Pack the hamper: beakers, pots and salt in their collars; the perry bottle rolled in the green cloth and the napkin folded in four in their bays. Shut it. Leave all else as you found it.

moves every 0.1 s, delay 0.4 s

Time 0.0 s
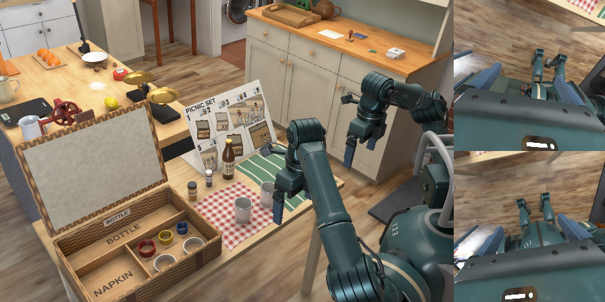C536 R594670474500600500572500569110e651651510 L544673426500600499571501570110e560653361

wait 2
L499500500501498500500
L497501499503495500500
L495502499505491499500
L493502499508488498500e502505489
L491503499510485498500e504506486
L489504499511482497500e503509484
L487504499513480495500e502512482
L485504499515477494500e502514480
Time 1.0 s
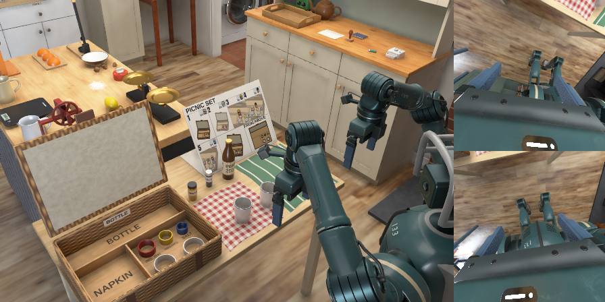C536 R594670474500600500572500569110e651651510 L542674425500600505564496577110e560655358

L483504499517474492500e502517478
L481504500519473489500e501520478
L480504502520472486500e500523478
L479504503521471484500e499525479
L477504504522470480500e498527480
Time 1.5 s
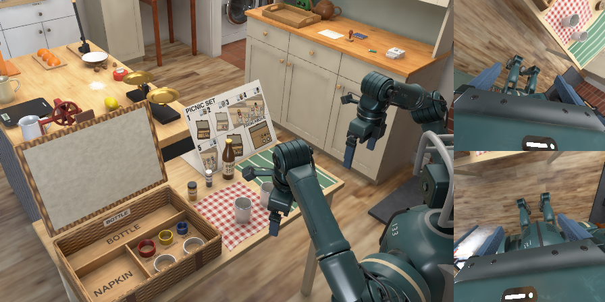C536 R594670474500600500572500569110e651651510 L536676425502596527534473590110e562660350

L477504506523471477500e496529482
L477504509523473474500e494532484
L477503511524475470500e492533488
L477502514524476466500e490534491
L478501517524479464500e488534494
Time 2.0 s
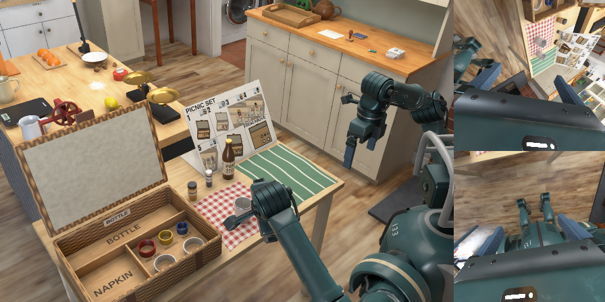C536 R595670474500600500572501569110e651651510 L524678426502577564471439574110e561673338

L480502521523482462500e486532498
L482501524523485460500e484530503
L485500527522488458500e483529506
L489499530521492458500e481526510
L492498533519495458500e480522513
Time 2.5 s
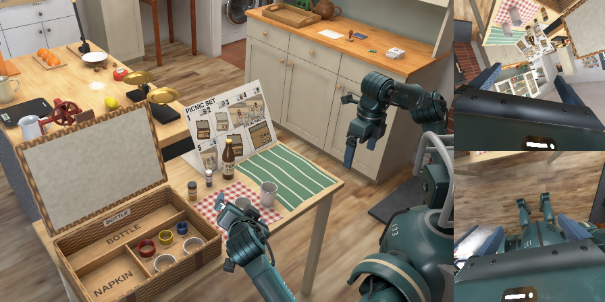C536 R594670474500600500572500569110e651651510 L512679434500539592413455519110e556692332

L495499535518497458500e479518515
L499499536516499459500e481513517
L503498537515501460500
L505500537513502461500e481507521
Re500499502 L507503537511503462500e482502522
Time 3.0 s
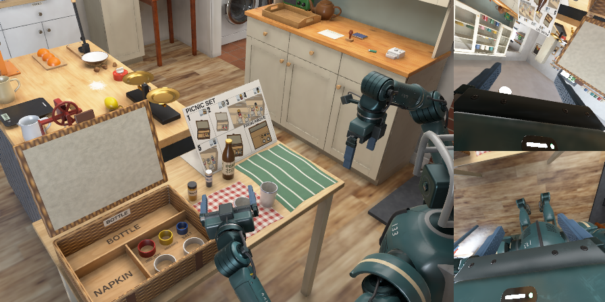C536 R594670474500600500572500569110e651651510 L505679449496501600405532496110e546707336

L509507537509504464500
L511511538507504463500
L511517535505503465500
Re500501500 L511518529504503469500e489494520
L510520526503502472500e491491519
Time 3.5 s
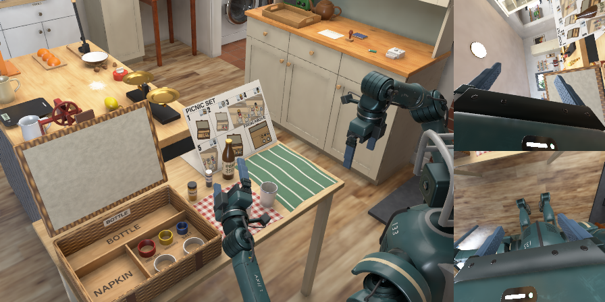C536 R594670474500600500572500569110e651650510 L507679469489480597453587513110e536712348

L510518523502501475500e492490518
L510517519501501478500e493493516
L508515516501500481500e495491515
Re501500499 L507514513501500484500e496492513
L505511510501499487500e497493510
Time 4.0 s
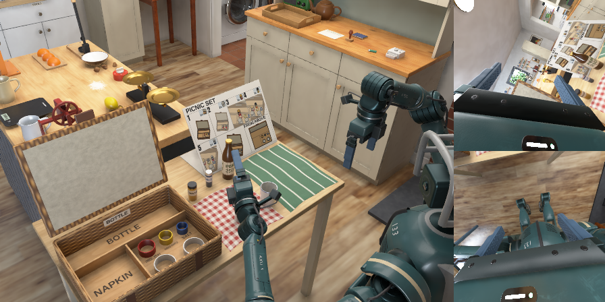C536 R594671474500600500572500569110e650651510 L513687487482479596516596524110e528708360

L504510507501499489500e497495508
L503508505501500492500e498497505
L502505503500500495500e499496503
L502503502500499497500e500496504
Le500497501
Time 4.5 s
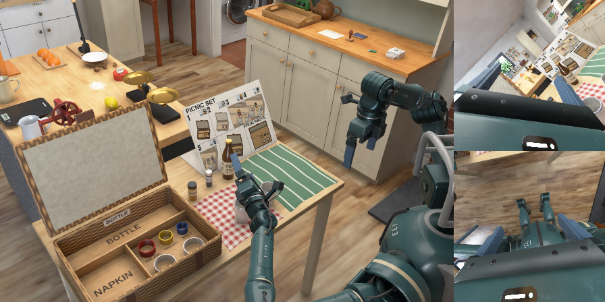C536 R594670474500600500572500569110e651651510 L517695496476484596548584526110e525704368

hold
hold
hold
L499511504494496491484
L499523509488492483500
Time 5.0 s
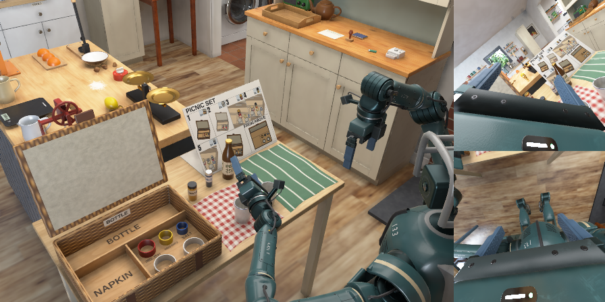C536 R594670474500600500572500569110e651651510 L518698497473486595555579527110e525702370

L500529511485490480500
L499532510484489477500
L499534510483488476500
L501535510482487475500e505470533
L502536510481487474500e507471536
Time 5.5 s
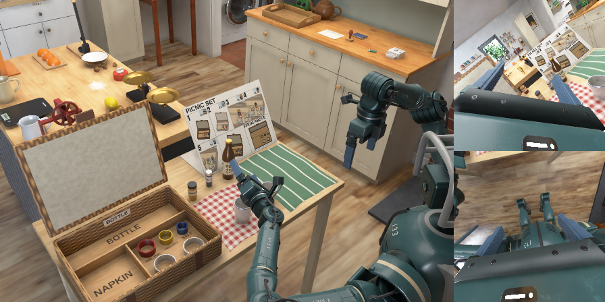C536 R595670474500600500572500569110e651651510 L518705500465503594566572523094e524695376

L502535510482487474500e507478536
L503535509482487474500e507485537
L504534508482488475500
L505533508483488475500
L506531507484488476500
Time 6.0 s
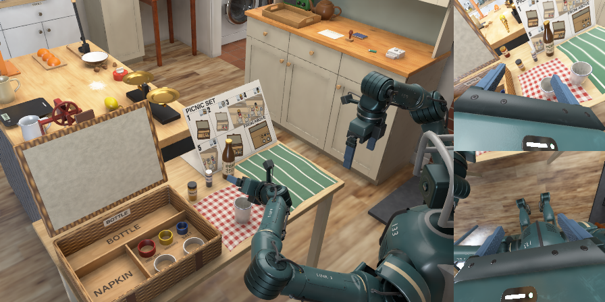C536 R595670474500600500572500569110e651651510 L518722505457547577586546521094e526683390

L506528507485490478500
L505524506487491481500
L504515503492495489500
hold
hold
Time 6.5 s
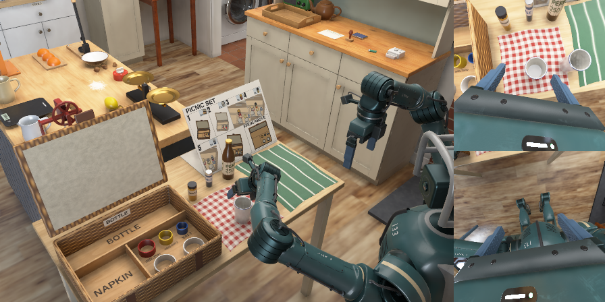C536 R594670474500600500572500569110e651651510 L520741509473585545593511534094e529681410

L499499500500499500500
hold
hold
L499514508e502504509
L498528516e503512518
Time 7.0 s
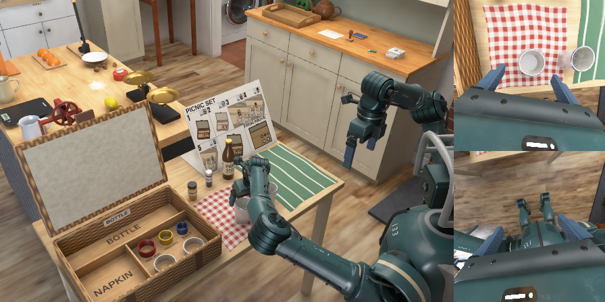C536 R595670474500600500572500569110e651651510 L521747510486594532591500540094e529686419

L496536517e502518520
L495536514
L496530510
L497522507
L498511504
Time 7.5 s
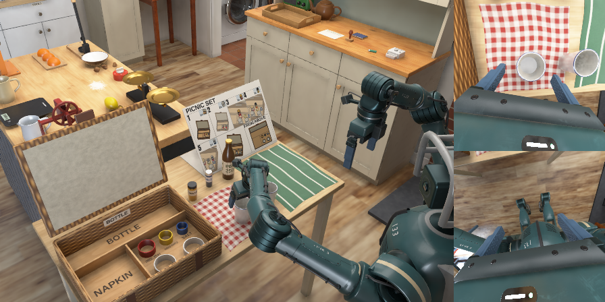C536 R595671474500600500572500569110e651651510 L521753514486594531591499541094e530688423

hold
hold
hold
L500500499500500500462
hold
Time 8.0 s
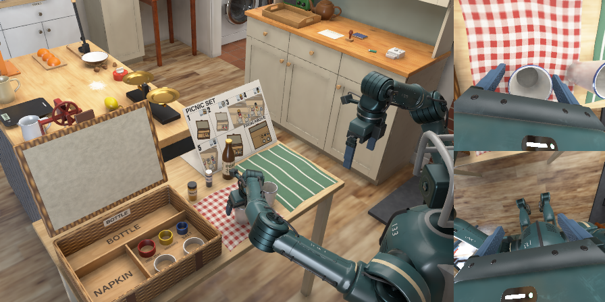C536 R594671474500600500572500569110e651651510 L519767519487594531591499541094e531696429

hold
hold
hold
hold
L499491499
L496476496
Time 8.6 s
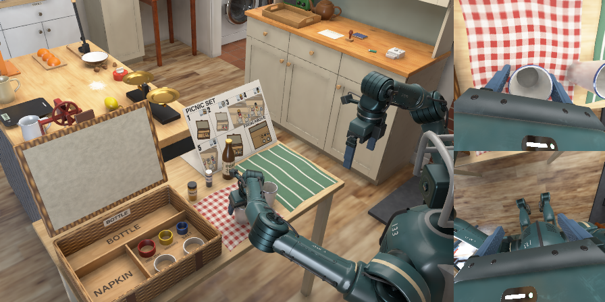C536 R594670474500600500572500569110e651651510 L519767519486594531591499541071e531696429

L488465487e497483484
L478460474e494480472
L470459464e491484464
L468461462e492488463
L466465461e494491465
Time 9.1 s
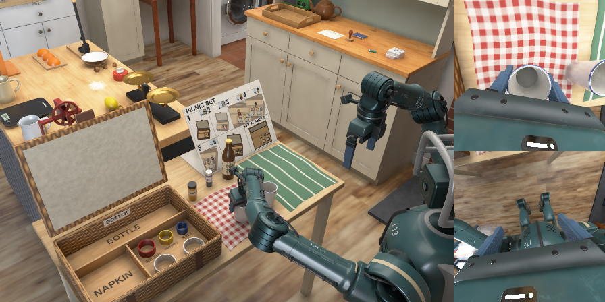C536 R594671474500600500572500569110e651651510 L517760518486594531591499541065e530692426

L463471460e495495467
L458479458e495500470
L454489458e495506475
L452499460500500501500e495510480
L452508461e496510484
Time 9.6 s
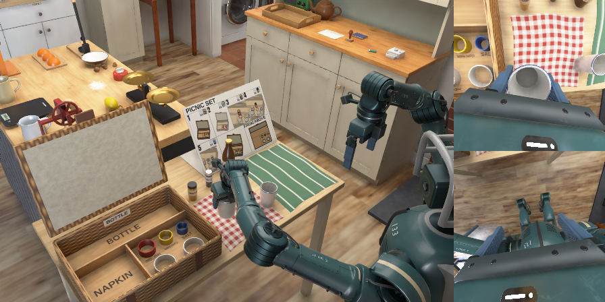C536 R594670474500600500572501569110e651650510 L500740498487594532591499541065e526686406

L452513461
L451514462
L454518465
L460524468
L471529478
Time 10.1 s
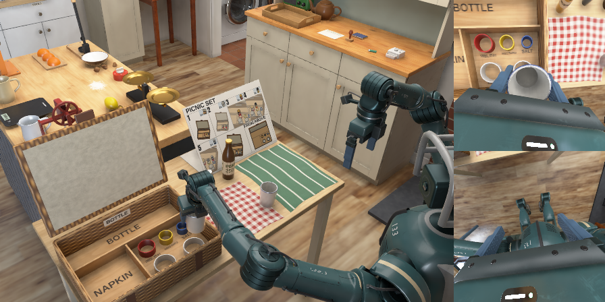C536 R594671474500600500572500569110e651651510 L477737478487594532591499541065e524690396

L486531490
L496525498499500501500e499507501
L499511500
hold
hold
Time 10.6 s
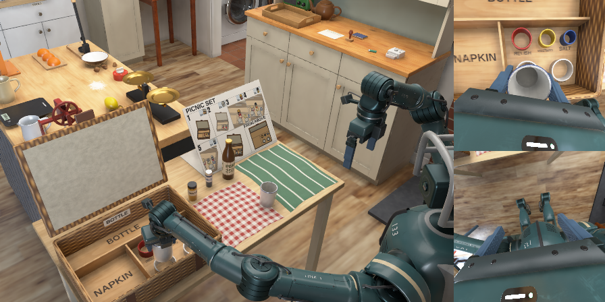C536 R594670474500600500572500569110e651651510 L454749460487594532591499541065e521700397

hold
L506502504
L511505508
L507510506
L502515502
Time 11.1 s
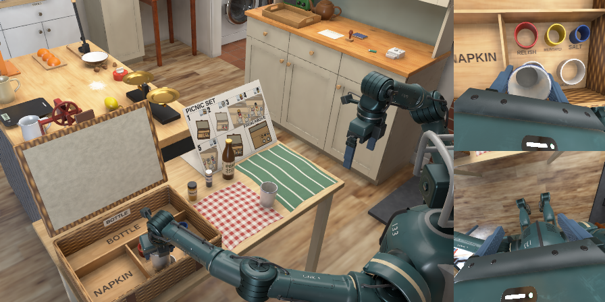C536 R594671474500600500572500569110e651650510 L453755459486594532591500541065e521702397

L500519500
L500518499
L501511499
hold
hold
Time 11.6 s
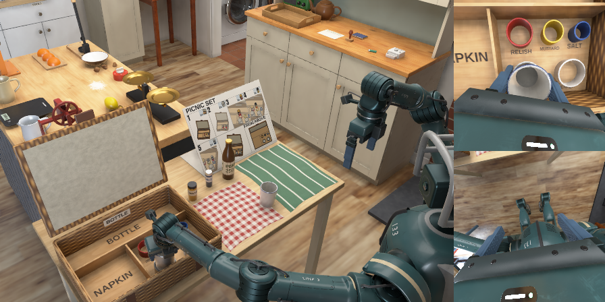C536 R594671474500600500572500569110e651650510 L456761462486594532591500541065e521703396

L501502499500500499514
hold
hold
hold
L500490500
L500473500
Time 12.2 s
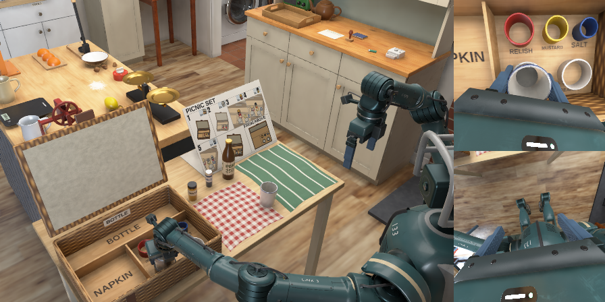C536 R594671474500600500572500569110e651650510 L456764462486594532591500541065e521705396

L502458501
L505448502e504476501
L516457511500501500500e504477499
L534479526500503500500e503484496
L545496537500503500500e502490498
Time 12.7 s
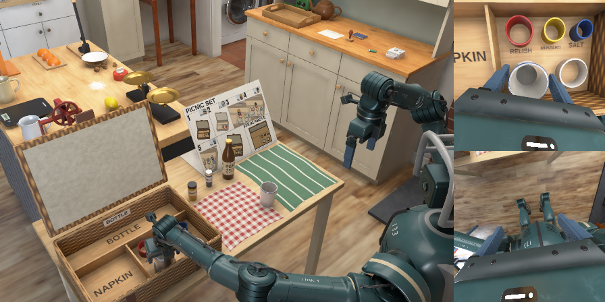C536 R594671474500600500572500569110e651650510 L456759462487594532591499541079e521703396

L549502540500503500500e502492504
L549503540500503500500e502492510
L550503540500503499500e503492515
L549502540500503499500e504491520
L549503540500503499500
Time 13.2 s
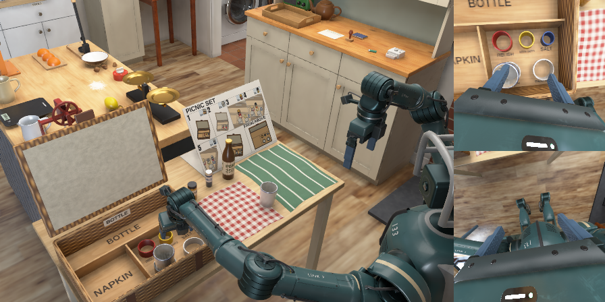C536 R594670474500600500572500569110e651651510 L472743474487594532593500537079e523693395

L549503540500503500500
L550504539500503500500
L550503540501503499500e510493532
L549502539501503499500e513492535
L549502539500503500500e516493537
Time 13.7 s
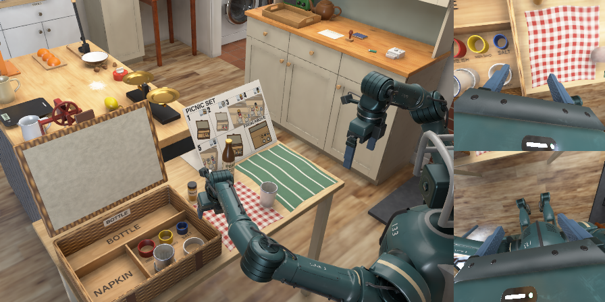C536 R594670474500600500572500569110e651650510 L497744494489594532594500533079e524689404

L549503540500503500500
L548503539
L547502537500502500500
L536501528e519500528
L516501513501501500500e509499512
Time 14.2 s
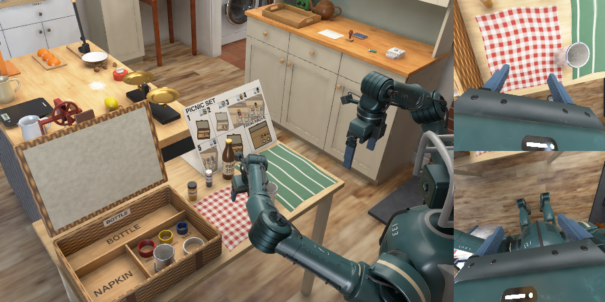C536 R594670474500600500572500569110e651651510 L525746515491594533596500528079e531686422

L503500502501501500500e502498501
Le500499499
hold
L500504503500500500515
L500512508
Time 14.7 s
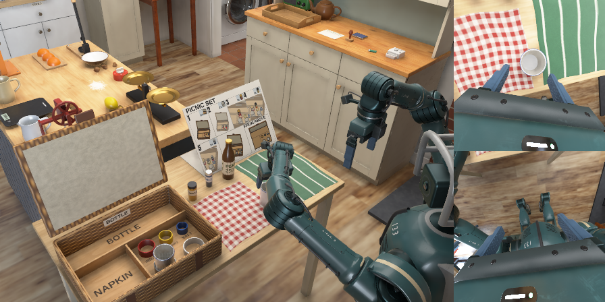C536 R595670474500600500572500569110e651650510 L545747531491594533597500525079e540686439

L501520512
L500524513
L499526513
L498528511
L497526509
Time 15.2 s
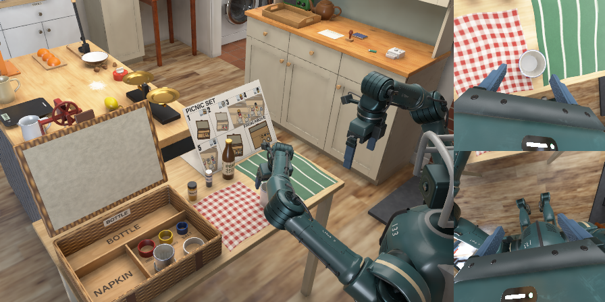C536 R594670474500600500572500569110e651651510 L545750533492594533597500524093e541687441

L498521507
L499513505
L500505502
L500501500
hold
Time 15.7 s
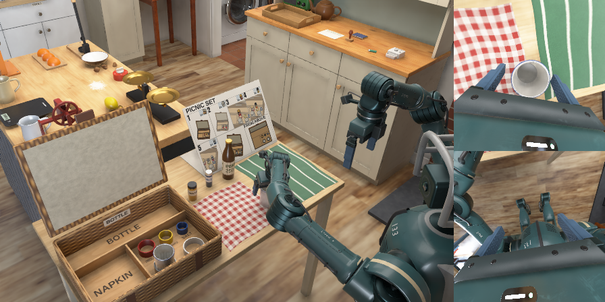C536 R594671474500600500572500569110e651651510 L544764539492594533597500524094e544698447

hold
L500500500500500500462
hold
hold
hold
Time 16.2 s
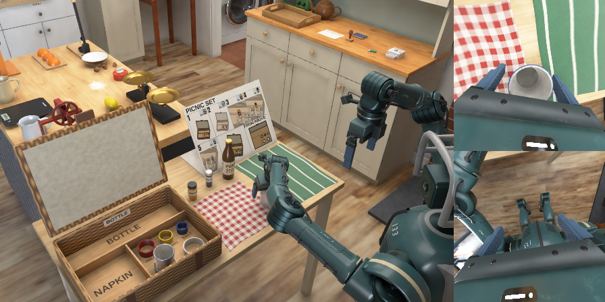C536 R594670474500600500572500569110e651651510 L544768540492594533597500524094e544700449

hold
hold
L498492499e500494499
L496479496e499485496
L487471486
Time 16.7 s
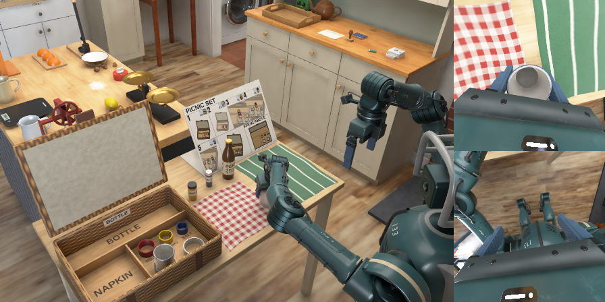C536 R594670474500600500572500569110e651651510 L544768540492594533597500524065e544700449

L474472472
L465474463
L463477460e477486459
L462479459e481486459
L462479459
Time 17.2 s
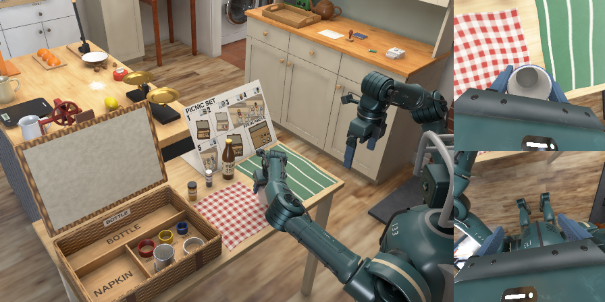C536 R595670474500600500572501569110e651651510 L540758536492594534597500524065e542695445

L462479458
L462479459
L462479459e491497464
L462479459e494496466
L463481459e496497468
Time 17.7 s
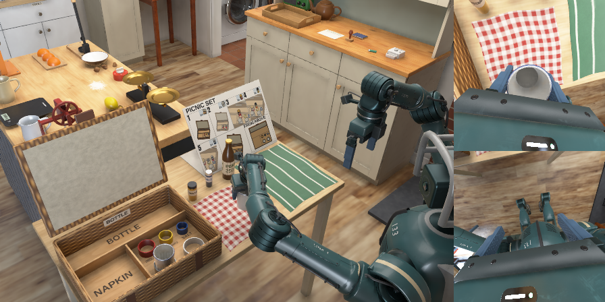C536 R594670474500600500572501569110e651651510 L519746514492594534597500524065e530688423

L462484458
L460495462
L458511471
L462528482
L471538493e496516505
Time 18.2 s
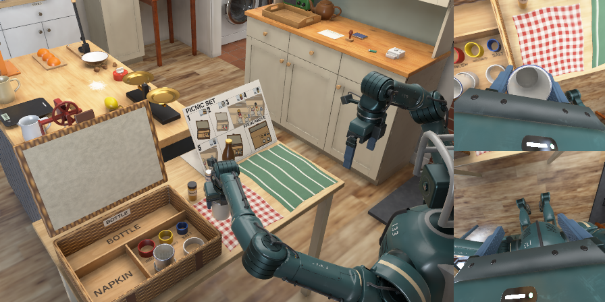C536 R594670474500600500572501569110e651650510 L496734488492594534597499524065e525687399

L482540498
L492535500
L498525501500499501500
L500510501
hold
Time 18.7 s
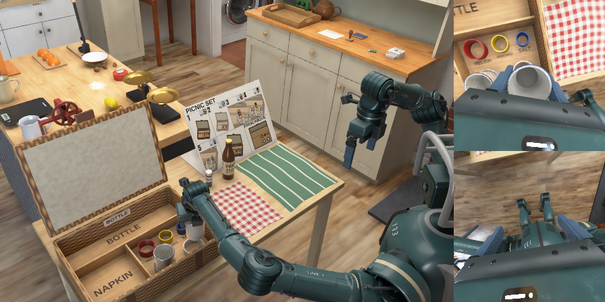C536 R594670474500600500572500569110e651650510 L478749480493594533597499524065e522696398

L501499500
hold
hold
L500501500
L501504500
L501511500
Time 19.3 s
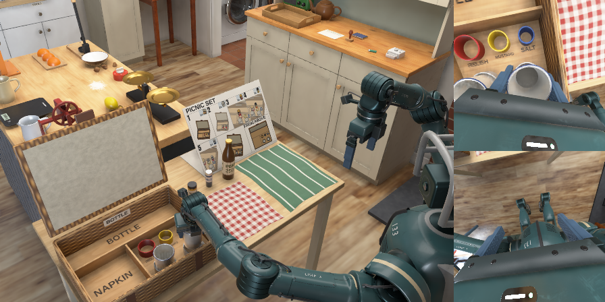C536 R594671474500600500572500569110e651650510 L478756480492594533597500525065e522699398

L500518500
L500521499
L500519499
L500511500
L500503500
hold
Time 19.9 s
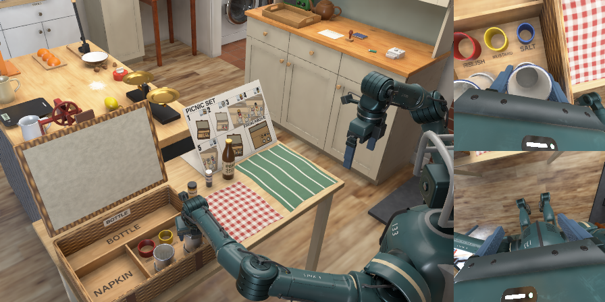C536 R594670474500600500572500569110e651650510 L478760480492594533597500525065e521701398

hold
L500503499499500500514
hold
L500502500500500500500
hold
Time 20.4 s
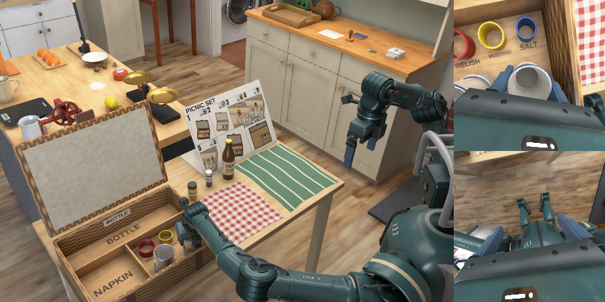C536 R595670474500600500572500569110e651650510 L478765480492594534597500525065e521703398

L500491500e501493500
L500476500e502486500
L501465500
L501463500
L500472500
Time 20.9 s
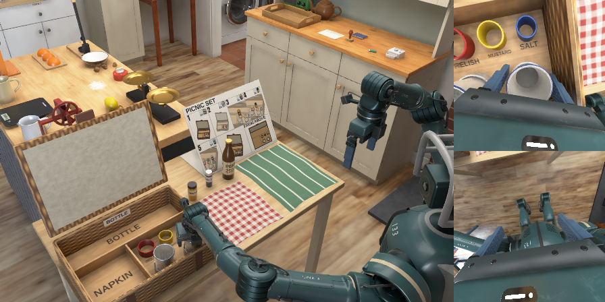C536 R594670474500600500572500569110e651650510 L478765480492594533597500525079e521703398

L500488500
L500498500
hold
hold
R500499500 L500499500
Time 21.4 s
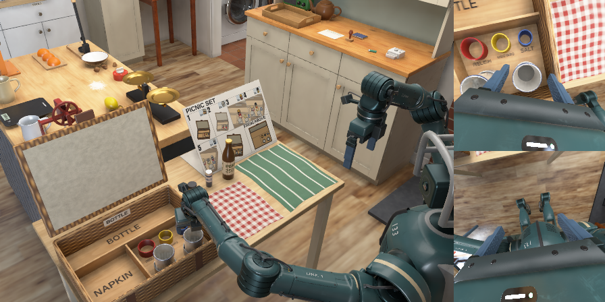C536 R595670474500600500572500569110e651650510 L478749480492594534597500525079e522696397

R500495500e500495500 L500496500e500494501
R500489500e500489500 L500490501e500488501
R500485500e500484501 L500484501e500483501
R500481500e500481500 L500480500e500480500
R500476500e499479498 L500476500e500479500
R500475500e499479498 L500475500e500479500
R500477500e500479499 L500477500e500478500
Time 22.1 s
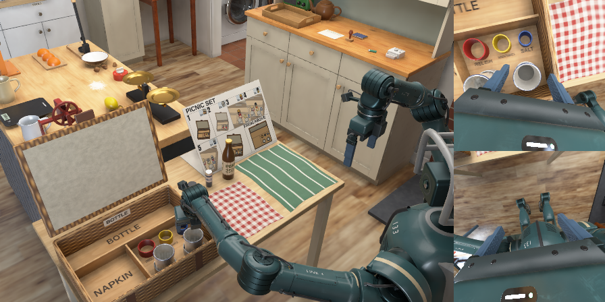C536 R594668474500600500572500569110e651648510 L478747480492594533597500525079e522693398

R500479500e500480500 L500479500e500479500
R500480500e500480500 L500480500e500480500
R500480500e501480499 L500480500e500480500
R500481500e500480500 L500481500e500481500
R500480500e500480500 L500480500e500480500
